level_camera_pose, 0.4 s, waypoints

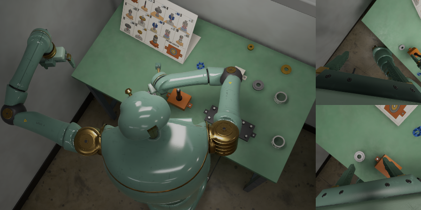R -132 1550 647, -12 95 30, 93 0 36, 82. L -539 1298 657, 0 100 0, 100 0 0, 110. Base. Camera 2548, -9 94 34, 100 9 0
R467888412488595530593500536082 L365824414500600500600500500110 B500500500

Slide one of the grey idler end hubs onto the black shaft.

R452912414467585541578500562082
